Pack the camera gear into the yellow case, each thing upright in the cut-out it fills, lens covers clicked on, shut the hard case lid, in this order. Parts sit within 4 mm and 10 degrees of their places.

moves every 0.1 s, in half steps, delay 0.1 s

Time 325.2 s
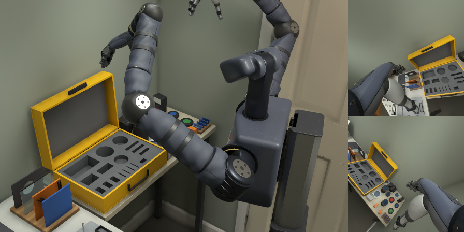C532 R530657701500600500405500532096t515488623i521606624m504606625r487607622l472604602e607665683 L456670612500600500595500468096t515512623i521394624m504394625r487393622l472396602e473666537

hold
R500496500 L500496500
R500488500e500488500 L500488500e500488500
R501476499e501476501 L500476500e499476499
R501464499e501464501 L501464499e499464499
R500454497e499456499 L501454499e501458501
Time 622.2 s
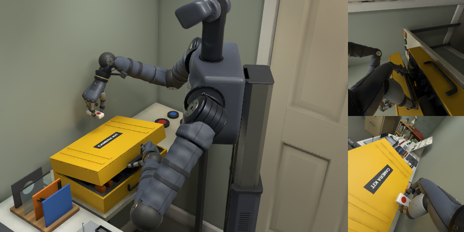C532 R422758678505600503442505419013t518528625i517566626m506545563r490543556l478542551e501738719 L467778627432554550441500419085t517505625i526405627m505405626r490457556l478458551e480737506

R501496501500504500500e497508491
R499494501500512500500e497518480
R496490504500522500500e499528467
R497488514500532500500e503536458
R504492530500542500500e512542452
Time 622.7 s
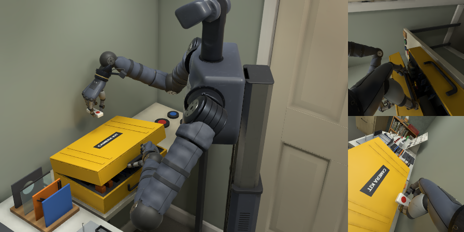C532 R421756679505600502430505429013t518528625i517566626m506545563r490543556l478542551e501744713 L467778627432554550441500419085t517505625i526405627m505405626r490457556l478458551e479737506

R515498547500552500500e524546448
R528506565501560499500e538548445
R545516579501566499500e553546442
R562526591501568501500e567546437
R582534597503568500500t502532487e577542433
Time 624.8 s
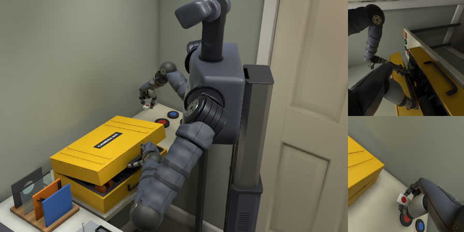C532 R473778725504600496416506554013t518528624i517566626m506545563r490543556l478542551e548761670 L467778627432554550441500419085t517505625i526405627m505405626r490457556l478458551e479737506

R501584501e559480512
R501586501e554478517
R500588500e545480523
R500584500501500501500e535482527
R501572501e525484526
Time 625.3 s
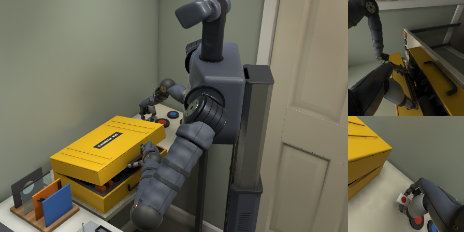C532 R472801725504600496416506554013t518528624i517566626m506545563r490543556l478542551e561756675 L467778627432554550441500419085t517505625i526405627m505405626r490457556l478458551e479737506

R501556501e518486524
R503540500e511490520
R501524501e507494516
R501512501e506494514
R501506501t502531488i504468486e507494516
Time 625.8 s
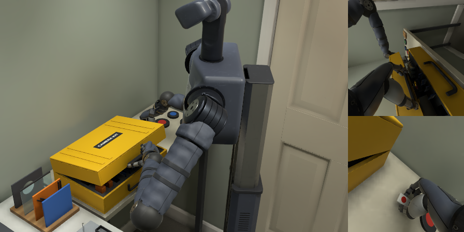C532 R473812725504600496416505554013t518528624i517566626m506545563r490543556l478542551e564754681 L467778627432554550441500419085t517505625i526405627m505405626r490457556l478458551e479737506

Re504496510
hold
hold
Rt500517495i502483495
R500498503t499500500i500499500
Rt500499500i500501500
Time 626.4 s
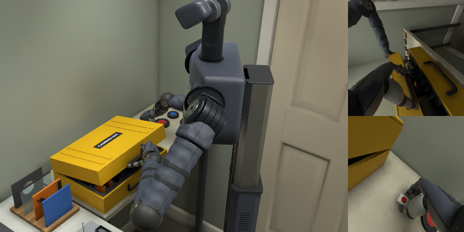C532 R473813725504600496416505554014t517527625i515567626m506545563r490543556l478542551e564753682 L467778627432554550441500419085t517505625i526405627m505405626r490457556l478458551e479737506

R501496501t500498500i500503500
Rt500497500i500503500
R501494501t500493499i501507499m500500502r500499502l500499501
R501480501t499489499i500511499m500499507r500496504l501498505
R500460500i500508500m500498507r500499505l501499504
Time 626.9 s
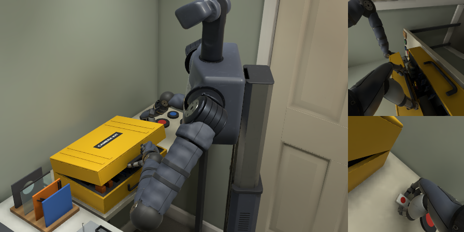C532 R473810725503600496416505554026t517519624i515575625m506544565r490542558l478540552e565753682 L467778627432554550441500419085t517505625i526405627m505405626r490457556l478458551e479737506

R497432497500494500500t499495500i500504500m500499507r500499503l501498504
R490410493500486500500t499499500m500500505r500501504l500499504
R483402486500480500500
R475406477500476500500m500500502r500501503l500501503
R465412467500472500500r500500502l501500502
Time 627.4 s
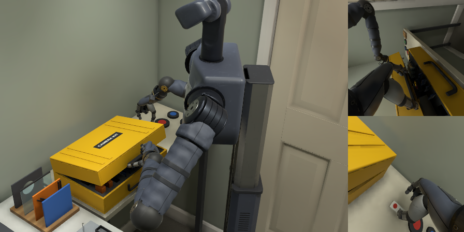C532 R469787721504600498409504542032t516514624i515579625m506544574r490541564l478539558e566749692 L467778627432554550441500419085t517505625i526405627m505405626r490457556l478458551e479737506

R455418460500468500500
R445428453500466500500r500499501
R441438449500464500500r500499501
R439446445499464501500
R437452442499464501500
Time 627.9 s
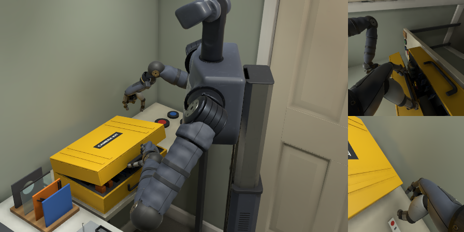C532 R456770710504600500401504515032t515514624i515579625m506543574r490540565l479539560e555747705 L467778627432554550441500419085t517505625i526405627m505405626r490457556l478458551e479737506

R432458440500464500500
R431464439500464500500
R430470437499466501500
R427474435499466501500
R425480436500464503500e397498498
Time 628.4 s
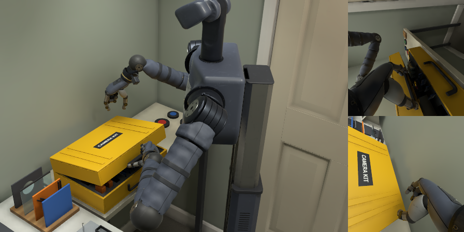C532 R437760693504600502402504482032t515514624i515579625m506543574r490540566l479539560e531745717 L467778627432554550441500419085t517505625i526405627m505405626r490457556l478458551e479737506

R424482435500464503500e398500485
R424488432499464501500e400498475
R424492432499464501500e403496470
R423496433500466503500
R423502433500466503500
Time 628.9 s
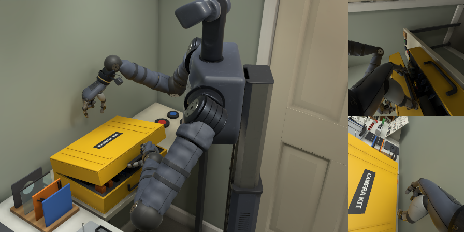C532 R414757673503600504415504448032t515514624i515579625m506543574r490540566l479539560e498744712 L467778627432554550441500419085t517505625i526405627m505405626r490457556l478458551e479737506

R423508433500466503500
R423514433499466501500
R424524435499468501500
R428534439500470503500
R445542453500476503500
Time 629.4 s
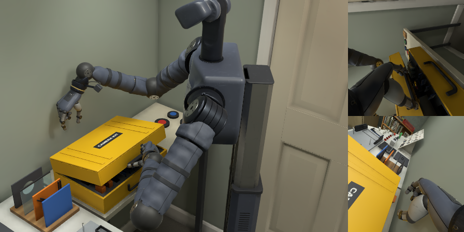C532 R394762655501600505434505425032t515514624i515579625m506543574r490540566l479539560e477739698 L467778627432554550441500419085t517505625i526405627m505405626r490457556l478458551e479737506

R462542467497484503500
R482536482497492503500
R493526493
R500516500
R501508501
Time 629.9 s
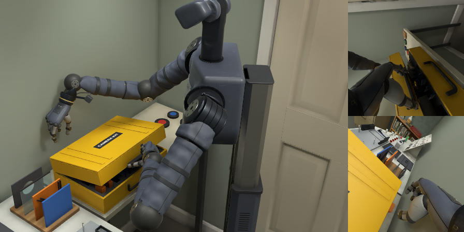C532 R388770650500600505440504420032t515514624i515579625m506543574r490540566l479539560e473739693 L467778627432554550441500419085t517505625i526405627m505405626r490457556l478458551e479737506

R501502501500500500500
hold
hold
R501512504
R497528506500498503500
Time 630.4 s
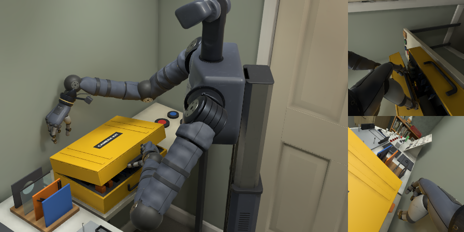C532 R388771650500600505440504420032t515514624i515579625m506543574r490540566l479539560e473739693 L467778627432554550441500419085t517505625i526405627m505405626r490457556l478458551e479737506

R496546507
R496558507
R497564506500500500500
R496566504
R496568504
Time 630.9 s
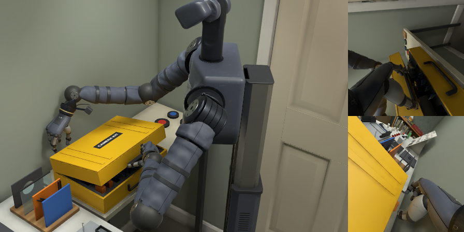C532 R386786651499600505441504419032t515514624i515579625m506543574r490540566l479539560e475742690 L467778627432554550441500419085t517505625i526405627m505405626r490457556l478458551e479737506

R497566506
R499556504
R499548504
R499538504
R500528503
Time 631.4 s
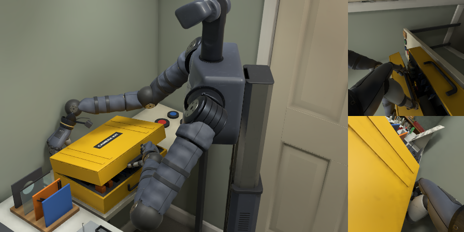C532 R386800652499600505441504419032t515514624i515579625m506543574r490540566l479539560e475743687 L467778627432554550441500419085t517505625i526405627m505405626r490457556l478458551e479737506

R500516503
R500510503
R500506503
R500504503
hold
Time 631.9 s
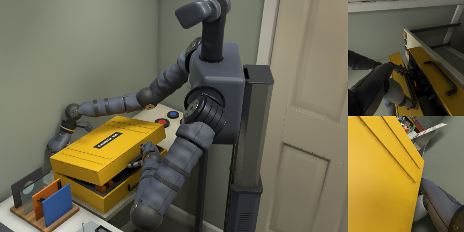C532 R385804652499600505441504419032t515514624i515579625m506543574r490540566l479539560e474743685 L467778627432554550441500419085t517505625i526405627m505405626r490457556l478458551e479737506

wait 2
Rt500508500i500492500
R503498500t500512500i500488500
Rt500511500i500488500
Ri500491500
Rt500508498i501490497m500500499r500500499l500501499
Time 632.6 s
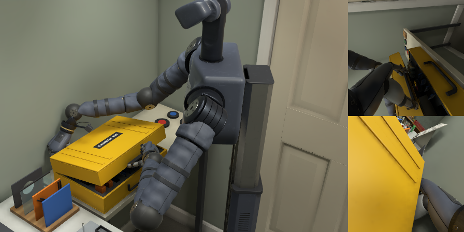C532 R385804652499600505441503419021t515522624i515572626m506543574r490540566l479539560e474743685 L467778627432554550441500419085t517505625i526405627m505405626r490457556l478458551e479737506

Rt501520494i503479493m500500497r500500497l500500498
R501496501t503530490i505471489l501500497
R501488501m500500497r500500497l501500497
R501478501t503531490i504470489m500500497r500500497
R501470501m500500497r500500497l500500498
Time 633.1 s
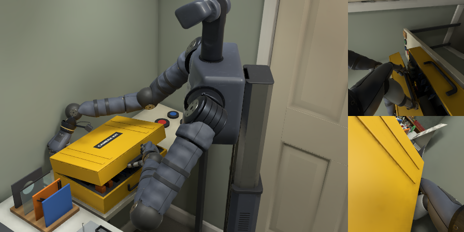C532 R385803652499600505441504419019t515523624i516569625m506543570r490540562l479539556e475743686 L467778627432554550441500419085t517505625i526405627m505405626r490457556l478458551e479737506

R503456500m500500497r500500497l500500498
R504442499
R509430497m500500497r500501497l500501498
R509420497
R507412499m500500497l500501498
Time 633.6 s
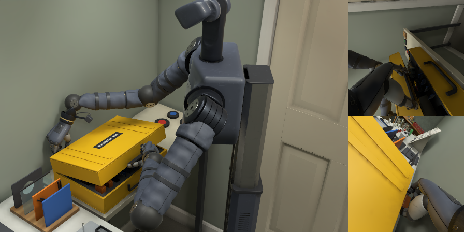C532 R386788651499600505441503419019t515523624i514569625m507543566r490541558l479540553e475742690 L467778627432554550441500419085t517505625i526405627m505405626r490457556l478458551e479737506

R506408500
R508406500m500501498r499501499l500501499
R517406500
R535410502
R551416500m500501500r500502499l500501499
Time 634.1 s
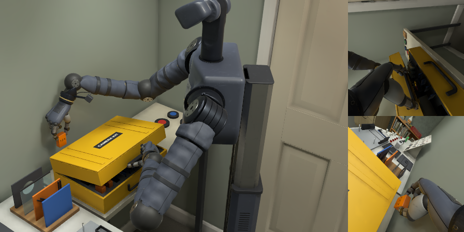C532 R389764651499600505441503419019t515523624i514569625m507544563r490542557l478541551e473738696 L467778627432554550441500419085t517505625i526405627m505405626r490457556l478458551e479737506

R559428503
R558440505
R544460507e511502511
R527478504
R514492503
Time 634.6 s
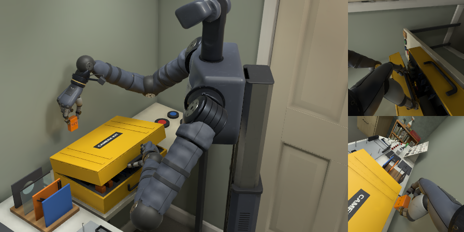C532 R402748651498600505441503419020t515523624i515569625m507545563r490543556l478542551e477738700 L467778627432554550441500419085t517505625i526405627m505405626r490457556l478458551e479737506

hold
hold
R500500503
R501498504
R511494517500506500500
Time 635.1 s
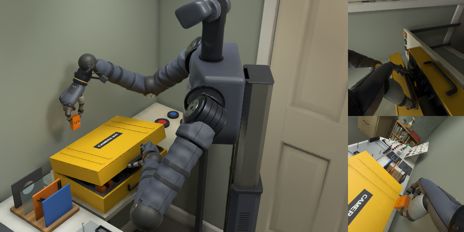C532 R403747651499600505441503419020t515523624i515569625m507545563r490543556l478542551e477738700 L467778627432554550441500419085t517505625i526405627m505405626r490457556l478458551e479737506

R522492537500514500500
R538496561499524499500
R548500579499532499500
R552504587500536500500
R552508587500538500500
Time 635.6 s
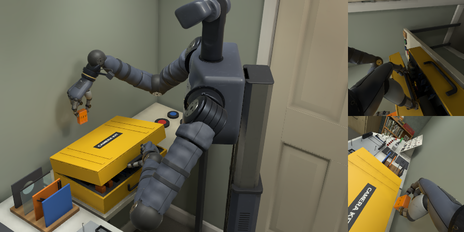C532 R412747665500600505426503433020t515523624i515569625m507545563r490543556l478542551e490740711 L467778627432554550441500419085t517505625i526405627m505405626r490457556l478458551e479737506

R552512587500538500500
R550514585500536500500e580508533
R550518585501536499500e580508524
R549520584501536499500
R549522584500536500500
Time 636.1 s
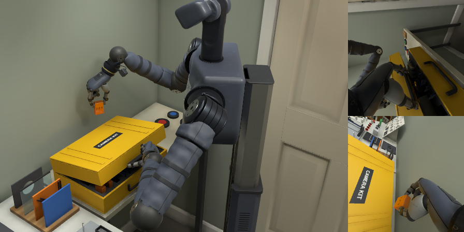C532 R424750686502600504409503459020t515523624i515569625m507545563r490543556l478542551e508741719 L467778627432554550441500419085t517505625i526405627m505405626r490457556l478458551e479737506

R549524581500536500500
R549528581501538499500
R546530578501538499500
R543534575500536500500
R543538572500536500500e558518473
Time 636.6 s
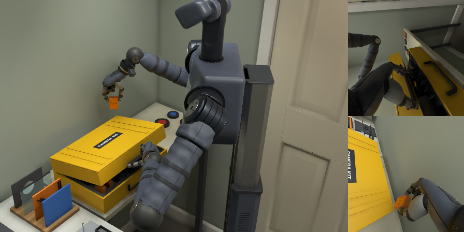C532 R437758709503600503400503496020t515523624i515569625m507545563r490543556l478542551e533743719 L467778627432554550441500419085t517505625i526405627m505405626r490457556l478458551e479737506

R541542567501538499500
R536546560501538499500
R531552548500536500500
R527560538500536500500
R521572524501536499500
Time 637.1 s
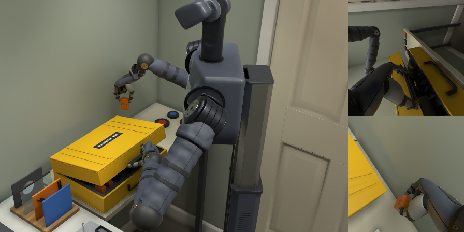C532 R447770724504600501405503530020t515523624i515569625m507545563r490543556l478542551e544749710 L467778627432554550441500419085t517505625i526405627m505405626r490457556l478458551e479737506

R514584511501536499500
R508594503500532500500
R506600497500526500500
R503588497500516500500
R503570500501508501500
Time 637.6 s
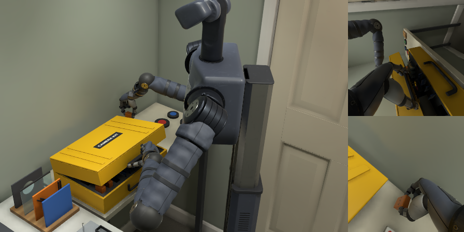C532 R450794726505600500417505555020t515523624i515569625m507545563r490543556l478542551e546756695 L467778627432554550441500419085t517505625i526405627m505405626r490457556l478458551e479737506

R503548503501504501500
R503530503
R501514501
R501508501
hold
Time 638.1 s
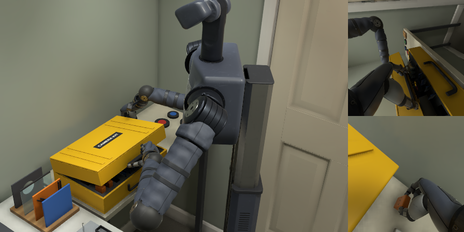C532 R450804726505600500418504558020t515523624i515569625m507545563r490543556l478542551e546757693 L467778627432554550441500419085t517505625i526405627m505405626r490457556l478458551e479737506

hold
hold
Rt501516496i502485496
R501498501t500499500i500499500
R501496501t500499500i500501500
Rt500498500i500503500
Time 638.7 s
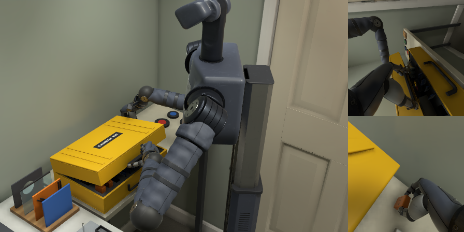C532 R450804726505600500418504558022t515521624i515570625m507545563r490543556l478542551e546757692 L467778627432554550441500419085t517505625i526405627m505405626r490457556l478458551e479737506

R501498501t500497500i500503500
R501496501t500493500i500508500m500499503r500499502l500499501
R501488501t500492500i500508500m500499507r500496504l501497503
R503478503m500498507r500499505l500499504
R510468501t500498500m500499507r500499503l501499503
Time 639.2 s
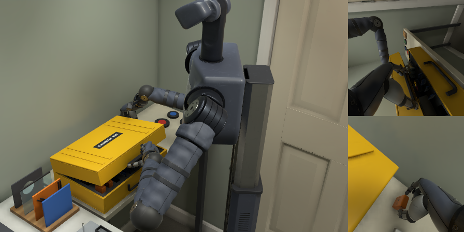C532 R450802726505600501418504558033t515513624i515579625m507544568r490541559l478540553e546757693 L467778627432554550441500419085t517505625i526405627m505405626r490457556l478458551e479737506

R518460502r500501504l501499506
R537448503m500501503
R554440503r500501503
R562436503i500501500r500500502
R562434503
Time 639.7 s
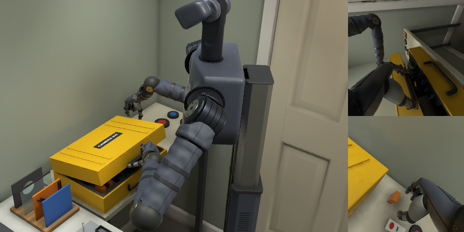C532 R459788726504600501418503558035t515512624i515581625m507544574r490542564l479539559e556753695 L467778627432554550441500419085t517505625i526405627m505405626r490457556l478458551e479737506

R559434503r500499501
R558438502r500499501
R551448503
R540458503
R528470503
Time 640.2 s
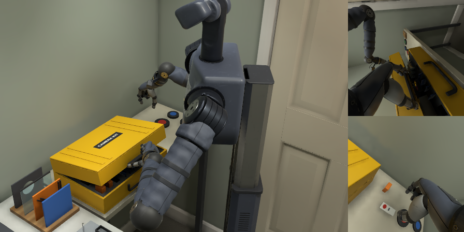C532 R473773727504600501418503558035t515512624i515581625m507544574r490541565l479539559e566747695 L467778627432554550441500419085t517505625i526405627m505405626r490457556l478458551e479737506

R520482503
R510492501
hold
hold
hold
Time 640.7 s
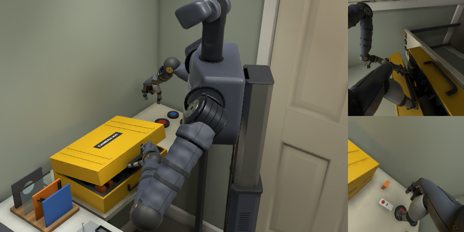C532 R477768727505600501418504558035t515512624i515581625m507544574r490541566l479539559e569745695 L467778627432554550441500419085t517505625i526405627m505405626r490457556l478458551e479737506

L501486510500500497500
L497472511499500496500
L493456516497500494500
L487444521496500493500
L476424527493502490500
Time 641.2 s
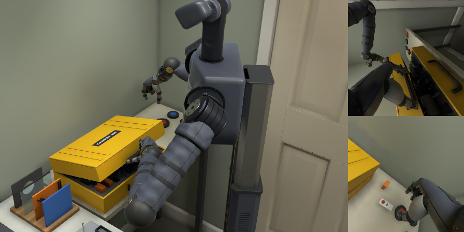C532 R477769727505600501418504558035t515512624i515581625m507544574r490541566l479539559e569745696 L465772628433557548441500419085t516505625i526405627m505405626r490457556l478458551e475734507

L464408535492502486500
L457404542489500483500
L452408545489500483500
L445414549490500484500
L440420553490500484500
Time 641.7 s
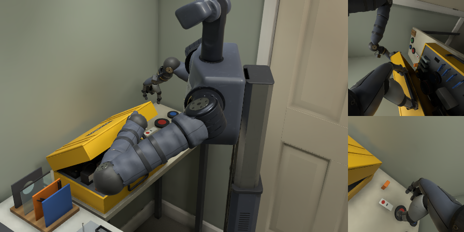C532 R477768727505600501418503558035t515512624i515581625m507544574r490541566l479539559e569745696 L454748636443571542441500419085t516505625i525405627m506405626r490457556l478458551e449708521

L435424559487500484500
L429430562487500484500
L423438565490498484500
L422446566490498484500
L420456567490500484500
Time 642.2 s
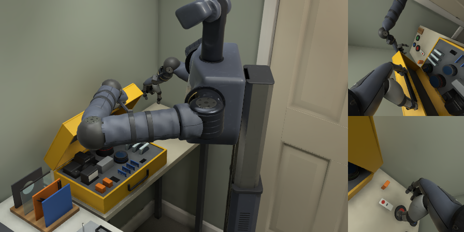C532 R477768727505600501418503558035t515512624i515581625m507544574r490541566l479539559e569745695 L435731650454583533441500419085t515505625i525404627m506405626r490457556l478458551e440683537

L418462570490500484500
L416472572490500484500
L418480570490500484500
L428488563490500487500
L440494556493500490500
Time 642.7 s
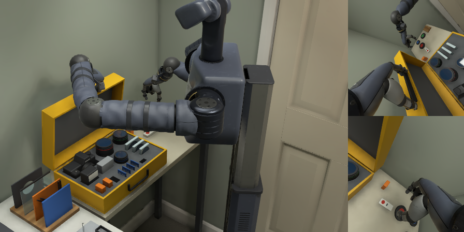C532 R477769727505600501418504558035t515512624i515581625m507544574r490541566l479539559e569745695 L414724665467591524441500419085t514504625i525404627m505405626r490457556l478458551e440683562

L456498544496500493500
L470502532497498494500
L481502524497498497500
L489502520499500499500
L493502518499500499500
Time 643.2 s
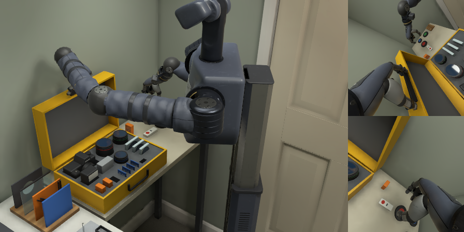C532 R477769727505600501418504558035t515512624i515581625m507544574r490541566l479539559e569745696 L405724671472594521441500419085t513504625i525404627m505405626r490457556l478458551e443684576

L497502514
L501500513
L503500511500500500500
hold
hold
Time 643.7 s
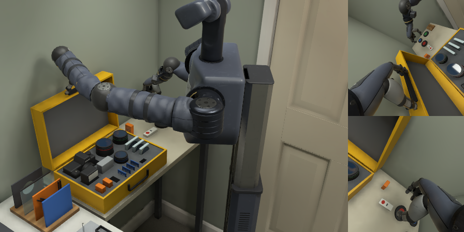C532 R477768727505600501418504558035t515512624i515581625m507544574r490541566l479539559e569745696 L404725673473594520441501419085t514504625i526404627m505405626r490457556l478458551e445683582

hold
R503502486493498499500 Lt501488502m501500500r500500501
R506504463486496497500 Lt501496501i498497500m501495500r500502504l500500502
R506508435477494497500 L507498510t501505499i498492498m501490499r500503508l501502504
R506512415470490496500 L506496511t501507498i498491497m501489499r500501505l501503507
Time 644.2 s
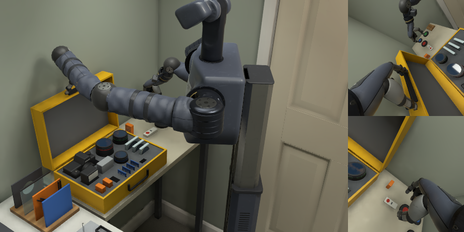C532 R478769718506599491417510555035t515512624i515581625m507544574r490541566l479539559e569745694 L404724673473594520441501419089t514506624i526402627m505403626r490459560l478459553e445683582

R505512405466488494500 Lt502507498i498490497m502489499r500500503
R505512402463490494500 L503496506t501505499i497490497r500500502l500501504
R503512401463490494500 L500492503i499494498m500499500r500500502
R505514400466488494500 L499486499i500499500r500500502
R506514398466488494500 L499480499t500498501i501502501r500500502
